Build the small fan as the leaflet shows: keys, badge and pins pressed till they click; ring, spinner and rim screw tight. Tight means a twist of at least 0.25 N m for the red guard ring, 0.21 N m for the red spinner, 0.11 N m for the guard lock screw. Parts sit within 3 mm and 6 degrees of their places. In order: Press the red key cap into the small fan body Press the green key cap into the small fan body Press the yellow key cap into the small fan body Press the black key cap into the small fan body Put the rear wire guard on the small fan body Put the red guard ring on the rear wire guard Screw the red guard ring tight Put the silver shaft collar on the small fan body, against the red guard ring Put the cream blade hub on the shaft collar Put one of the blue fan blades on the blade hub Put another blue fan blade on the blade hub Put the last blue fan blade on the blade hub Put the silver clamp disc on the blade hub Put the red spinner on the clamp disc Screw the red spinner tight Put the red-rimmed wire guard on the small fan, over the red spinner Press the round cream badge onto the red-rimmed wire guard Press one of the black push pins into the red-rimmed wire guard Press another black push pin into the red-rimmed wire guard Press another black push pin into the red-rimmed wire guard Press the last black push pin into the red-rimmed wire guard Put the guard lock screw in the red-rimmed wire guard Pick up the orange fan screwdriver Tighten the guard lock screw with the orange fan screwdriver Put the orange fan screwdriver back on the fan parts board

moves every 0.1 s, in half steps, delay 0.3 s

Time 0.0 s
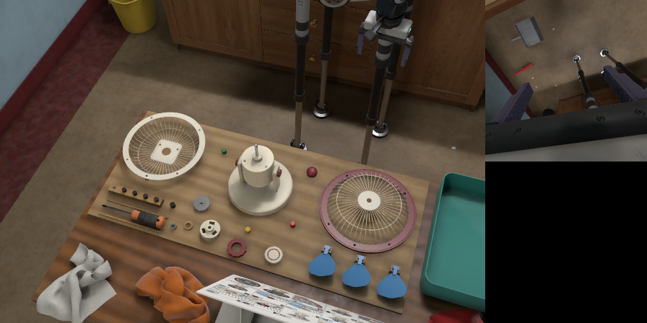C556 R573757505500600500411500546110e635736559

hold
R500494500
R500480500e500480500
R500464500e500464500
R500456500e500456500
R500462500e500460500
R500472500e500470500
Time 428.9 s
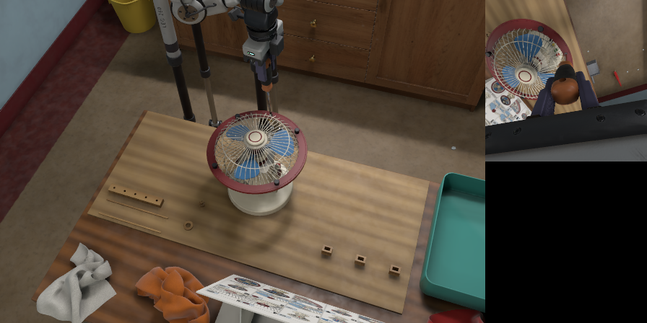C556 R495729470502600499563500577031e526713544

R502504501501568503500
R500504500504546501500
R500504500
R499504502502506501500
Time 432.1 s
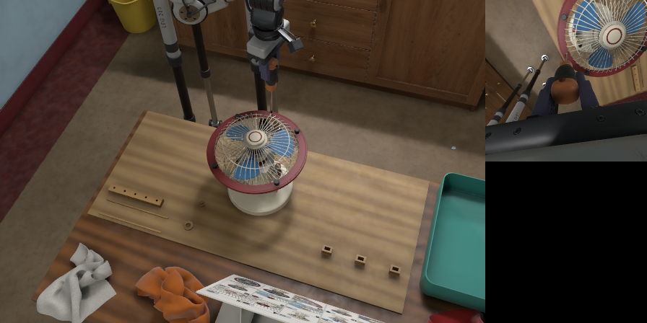C556 R497727470499600500463500407031e523703549

R499498504500406500500e501502503
R497500501500430500500e502504501
R499500502500462500500
R500500500500486500500
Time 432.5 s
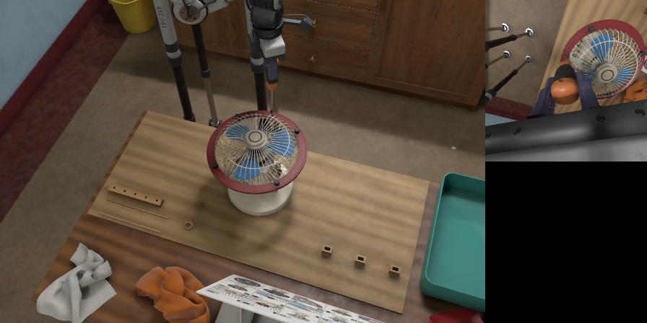C556 R497727471499600500540500408031e523703550

hold
hold
hold
R499502497
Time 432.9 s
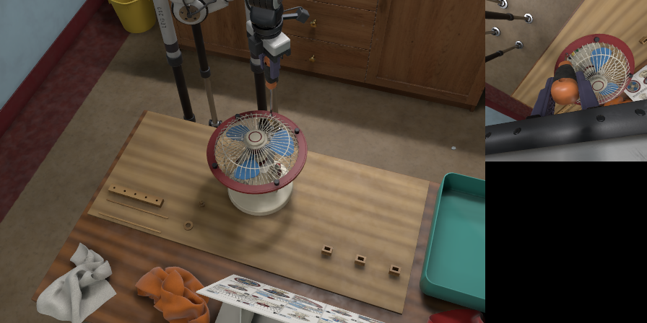C556 R496728471499600499555500417031e523703550

R498506495
R499510497
R500512500500504500500
R500510500500524500500
R501510498502548501500
R501508496502572501500
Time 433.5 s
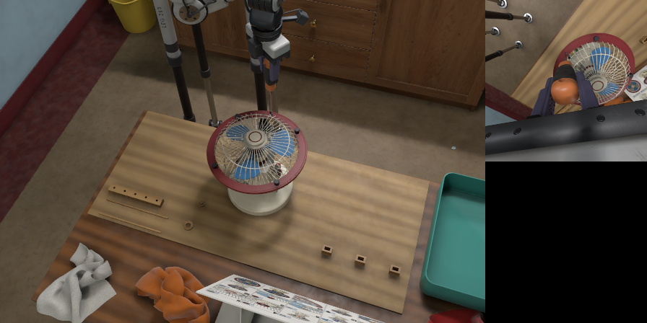C556 R496729470500600499554499416031e523704550

R501506496502588501500
R501504498500596500500
R501504498500596500500
R501504498500596500500
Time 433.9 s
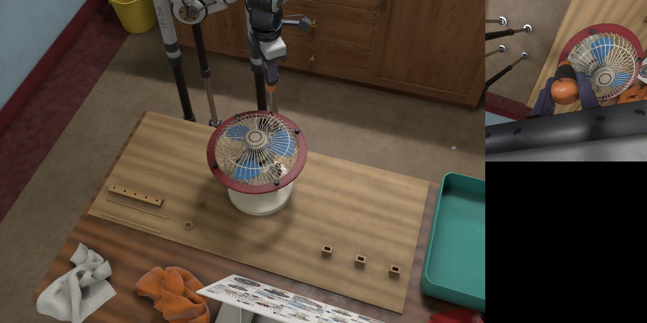C556 R496729470500600500518500402031e525711545

R500504496502598501500
R500504496500598500500
R499504497500598500500
R498504499500596500500
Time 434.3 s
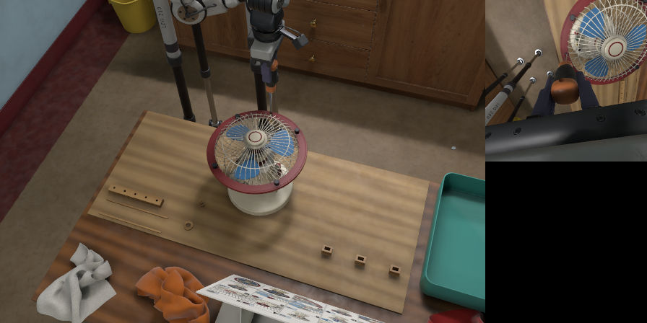C556 R496729469499600500450499413031e526714543

R496506499500596500500
R496504499500598500500
R499506497500598500500
R498506499500598500500
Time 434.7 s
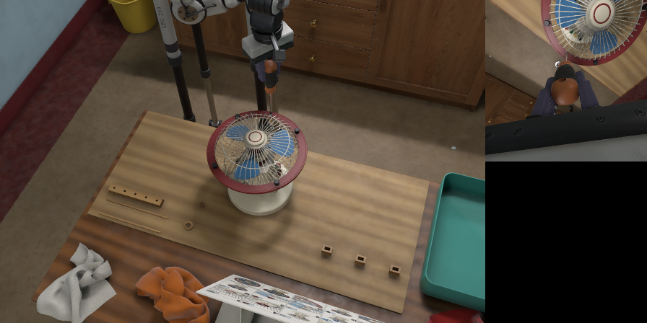C556 R496729469499600501406500466031e526713542

R498504499500596500500
R498504499500596500500
R498506499500598500500
R497506501498598499500
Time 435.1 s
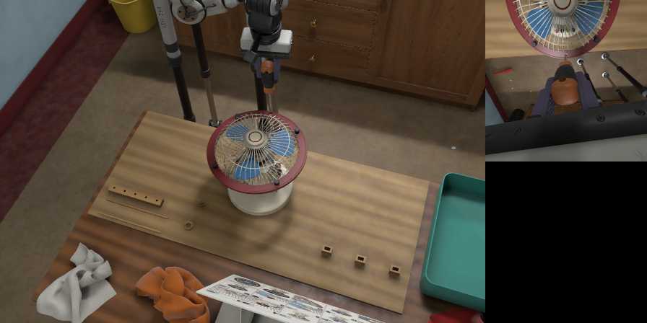C556 R495729469500600501407500536031e526713542

R497504501498598499500
R500504500499596502500
R500506500499596502500
R499506502497598501500
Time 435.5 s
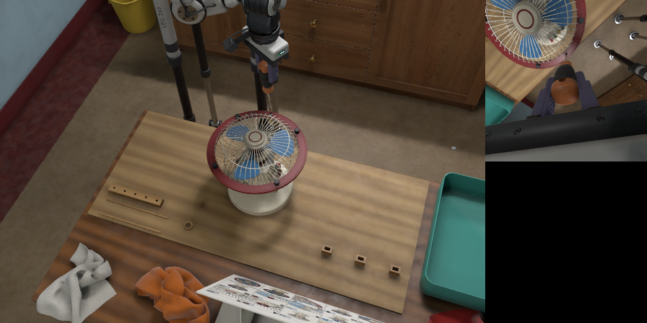C556 R495729469501600501452500588031e526713542

R499504502497598501500
R500504500499596502500
R500506500499598502500
R500506500499598502500
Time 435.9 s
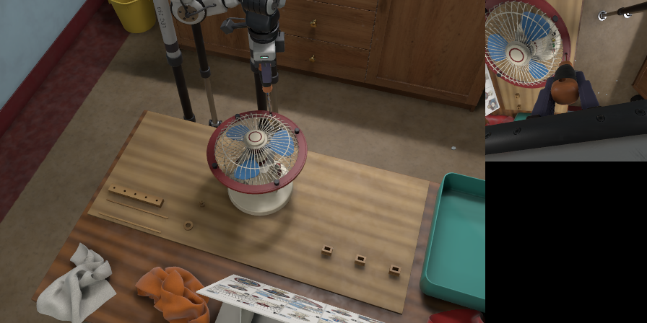C556 R495729470501600500521500598031e526714543

R500500500500496500500
hold
hold
hold
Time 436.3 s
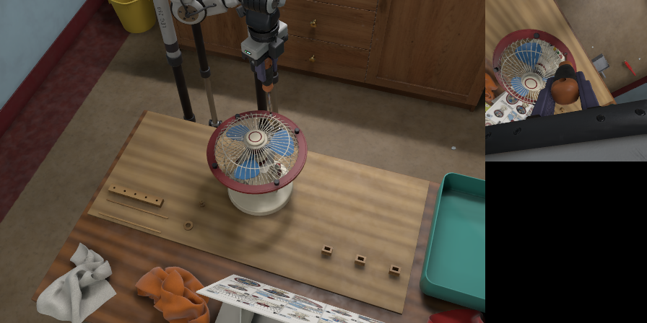C556 R495729470501600500574499567031e526712544

hold
hold
R500502500500506500500
R500504500500516500500
R500506500500522500500
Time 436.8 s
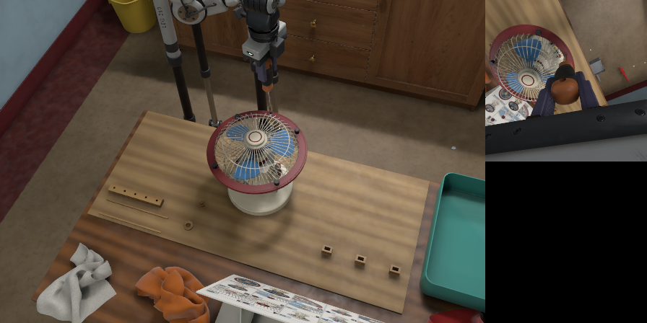C556 R495729470501600500559499581031e525712544

R500506500500524500500
R501506498500518500500
hold
hold
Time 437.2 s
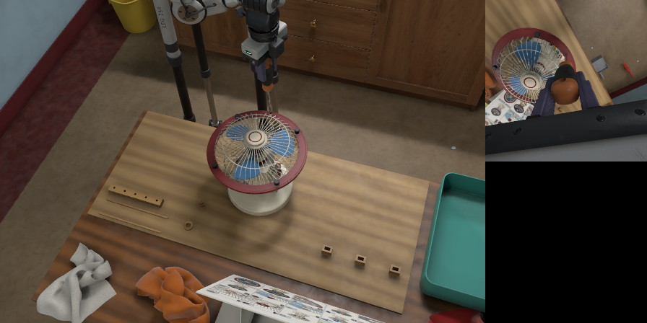C556 R495729470501600500568499573031e526713543

hold
R500508500500510500500
R500508500500520500500
R500506500500518500500
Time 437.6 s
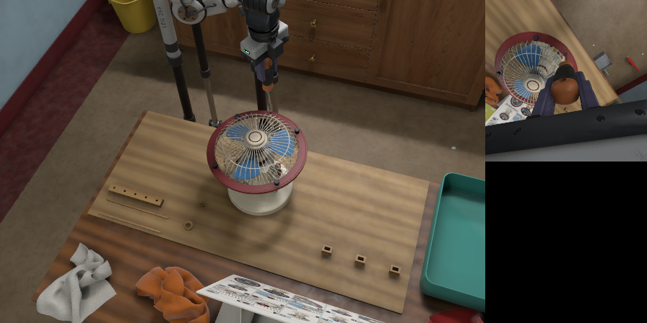C556 R495729470501600500572499569031e526713543

R501506498
hold
hold
R500500500500494500500e498490506
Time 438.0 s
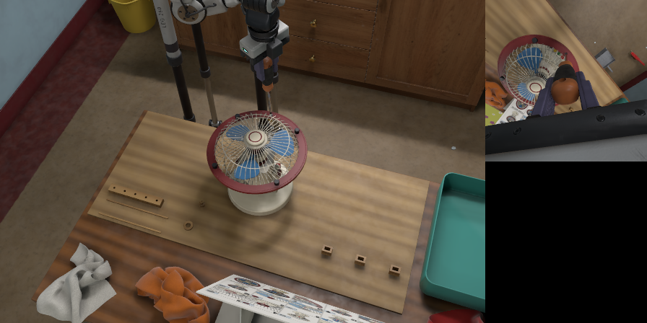C556 R495729470501600499578499562031e526713543

R500498500500490500500e495478513
R500488500500492500500e489462517
R497474501500494500500e483452517
R486470503500486500500e483456511
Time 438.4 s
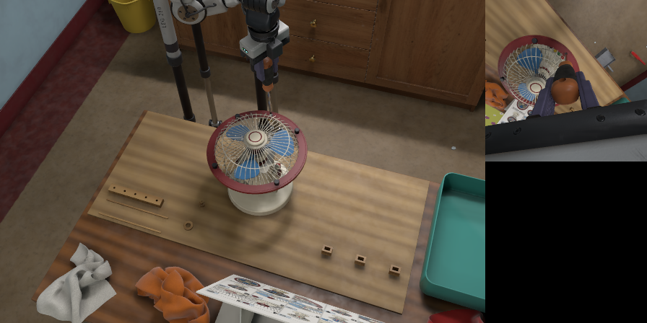C556 R495729470501600500576499565031e526711545

R474472507500474500500e489474500
R452476514500456500500e495488492
R432480522500440500500e495496483
R421480524498428499500e494496476
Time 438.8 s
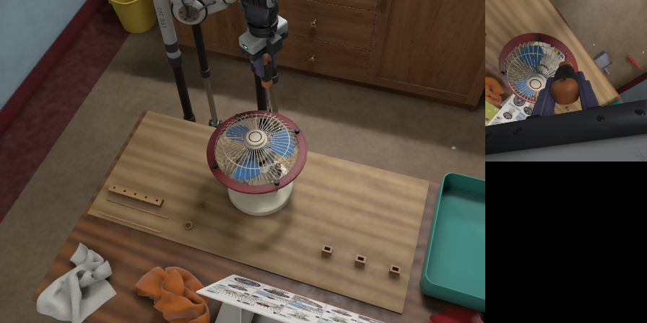C556 R493724471501600500570499571031e523703547

R416480525500422500500e493496468
R417486516500422500500e488494457
R419496506501422498500e485496448
R419508489500420500500e483500436
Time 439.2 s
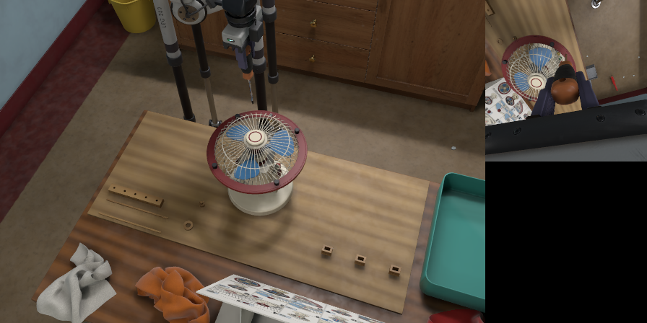C556 R479720475502600499531500595031e521702542

R421516477500420500500e478498432
R423526465502420501500e473494435
R425532460500420500500e468492437
R427536456500420500500e466488443
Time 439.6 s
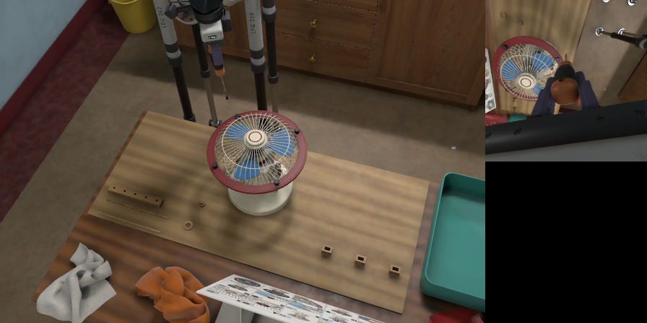C556 R461720475502600501474500597031e517701530

R427536456500420500500e461478449
R427536456500420500500e458478451
R427536456500420500500e456490445
R429534455500420500500e458510435
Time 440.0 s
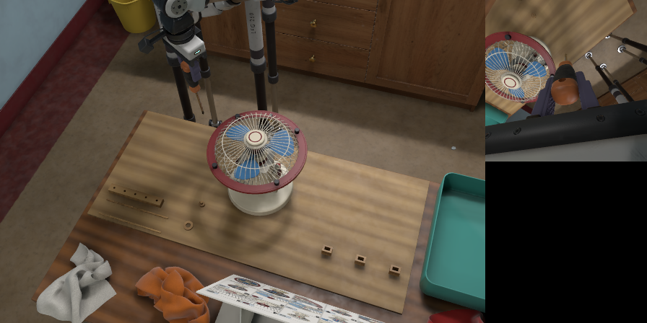C556 R445727467502600503425499566031e510698517

R429534455500420500500e458524429
R427534456500420500500e454520434
R426536458500420500500e450518439
R427536456500420500500e450516445
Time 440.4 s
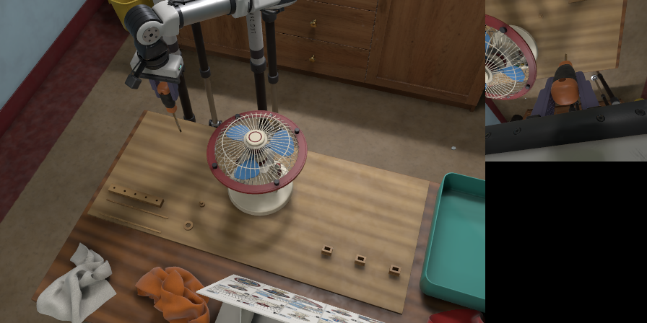C556 R430734458501600504401500513031e500699504

R427538454499422502500e448522445
R426542453503422503500e447530446
R424550451506424507500
R429564448513434516500
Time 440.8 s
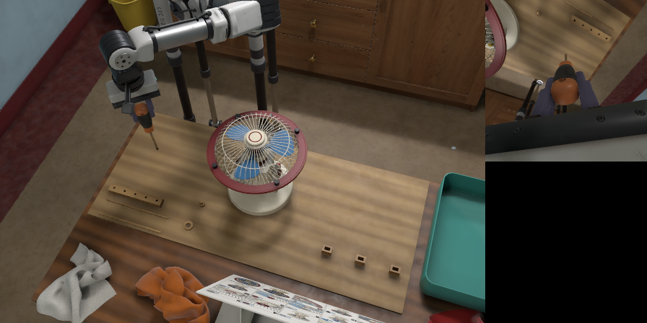C556 R414742449498600505410501456031e489702491

R436576447517448528500
R444584450520462537500
R450584452521472542500e503596474
R458578457519480541500e508592484
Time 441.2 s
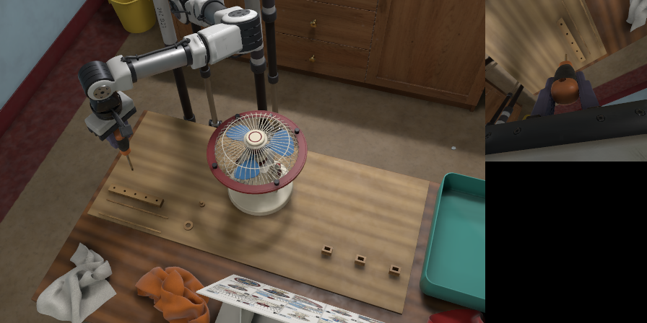C556 R398754438487599509443501418031e480712481

R466568464514484537500
R479554475507490526500
R492544486503494514500
R503540492
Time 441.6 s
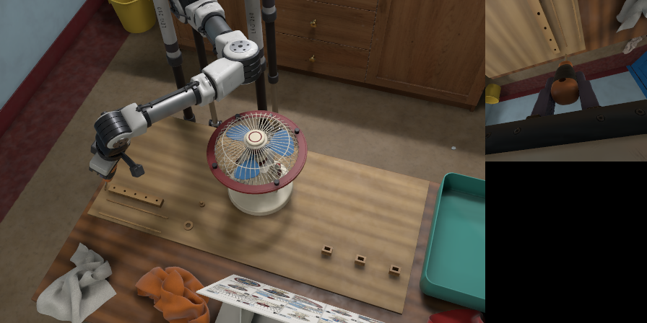C556 R388771429458589519460500408031e480731477

R511540493500500500500
R523538489496500492500
R535536487495500485500e507490505
R542538485492500480500e507484505
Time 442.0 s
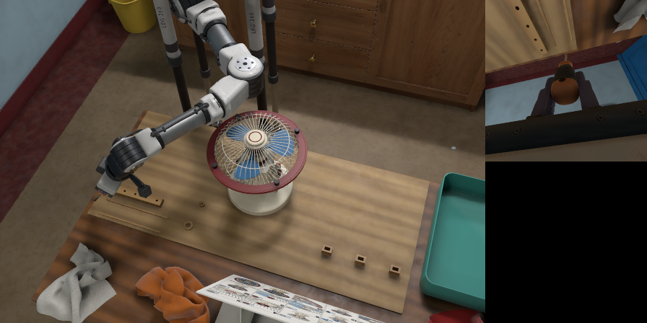C556 R386781426450584519464499407031e481739477

R544544484492500476500e500484500
R542548484491500473500e501482503
R542550485489500472500
R536548488491500473500
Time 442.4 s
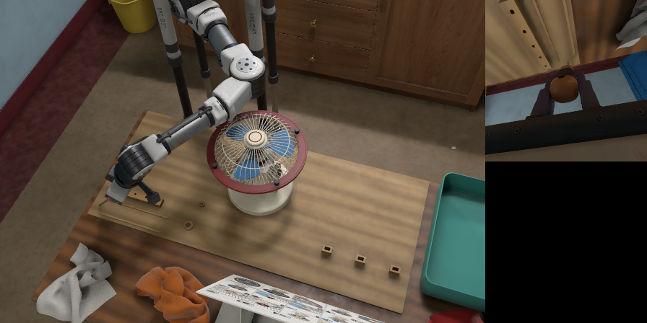C556 R392787424456588517463499407031e482738478

R534546489491500473500
R532546488491500473500
R530548488489500472500
R525548490491500473500e480486491
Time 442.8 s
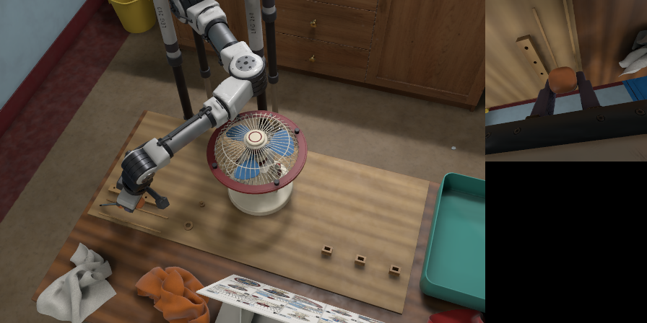C556 R401797421470595512464500407030e482737478

R522544493492500476500e480486491
R519538494492500476500
R515536495491500478500
R510530495492502480500
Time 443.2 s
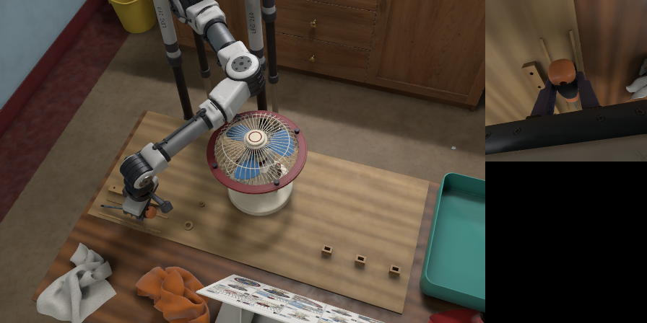C556 R406807419486599505464500407032e480736476

R510526497495500483500
hold
hold
R503502499498502495500
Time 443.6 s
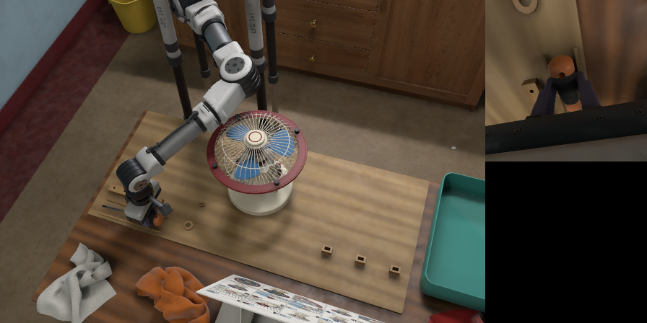C556 R408813418496600501464500407032e477735475

hold
R500500500500500500500
hold
hold
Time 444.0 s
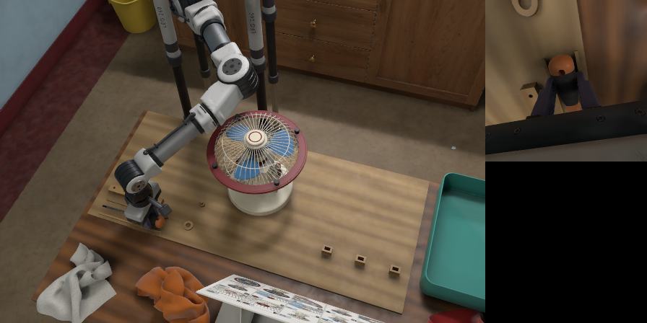C556 R409814418498600501464500407031e476735475

hold
hold
R500500500500500500519
hold
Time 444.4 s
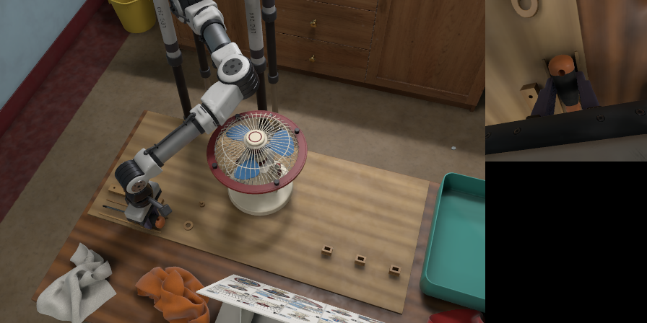C556 R409814418498600501464500407031e476736475

hold
hold
hold
hold
R500498500
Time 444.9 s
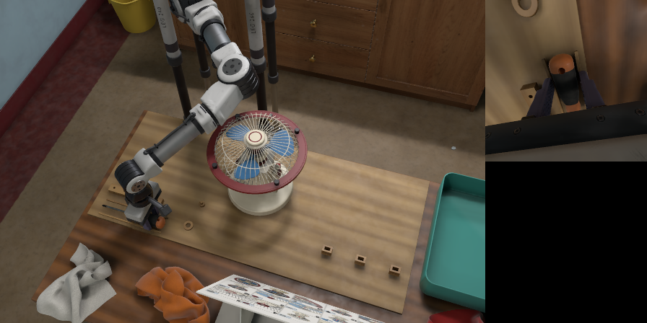C556 R409814418498600501464500407050e476736475

R500488500499500497500
R501474498
R502454501499500497500
R504436506
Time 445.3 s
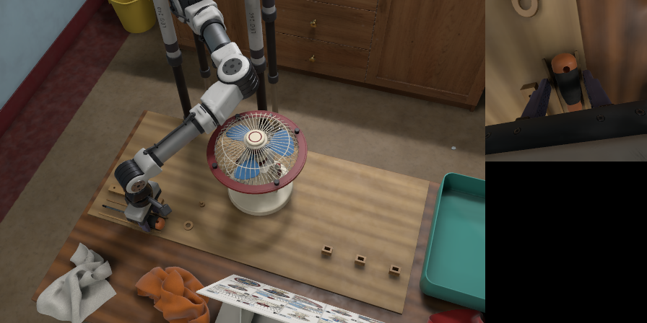C556 R409813418499600501464500407050e476735475

R506420517e513452511
R510414529e523446519
R513410539e529444526
R516412542e530448528
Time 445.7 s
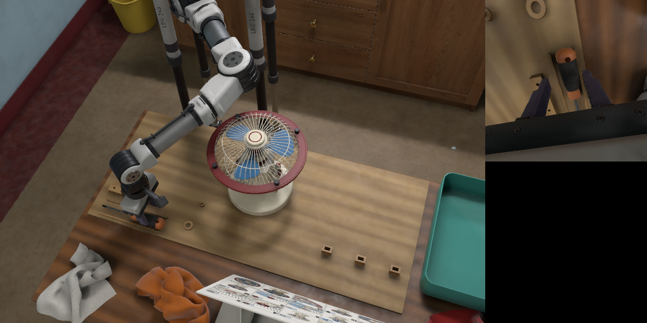C556 R409800419500600500464500407050e478728477

R517418540e528450529
R515430535
R510452525
R505472515
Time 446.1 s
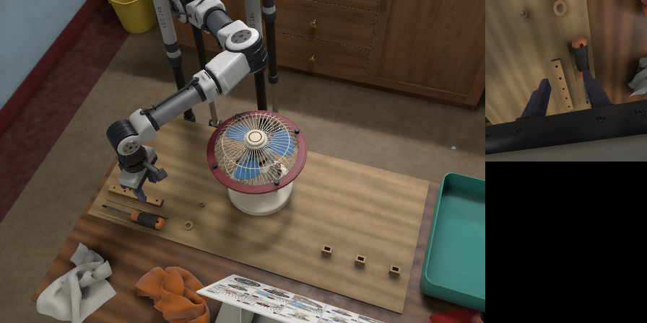C556 R413782428500600500464500407050e485716482

R504488508
hold
hold
hold
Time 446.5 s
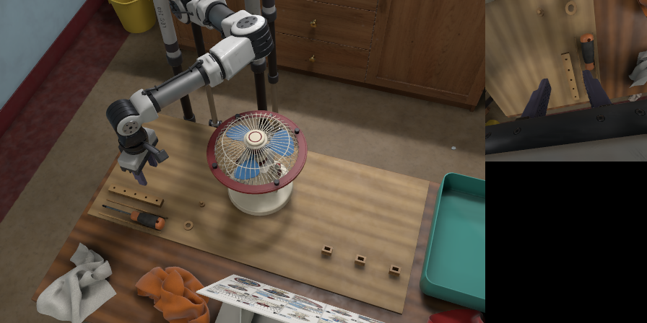C556 R414774431500600500464500407050e487713485

hold
hold
R499502497
hold
R498500499
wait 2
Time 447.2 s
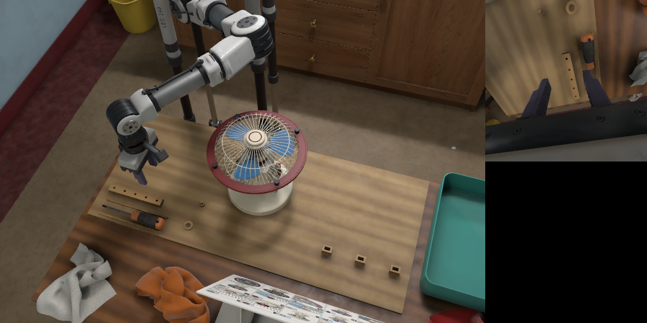C556 R414774431500600500464500407050e487713485

hold
hold
hold
hold
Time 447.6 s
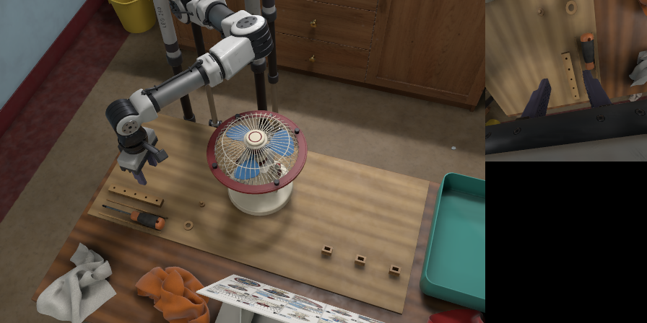C556 R414774431500600500464500407050e487713485

hold
hold
hold
hold
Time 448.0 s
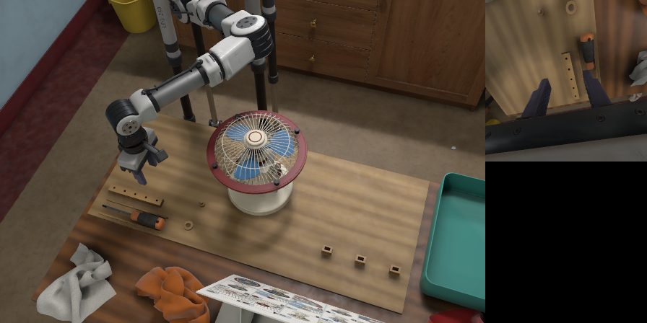C556 R414774431500600500464500407050e487713485

done
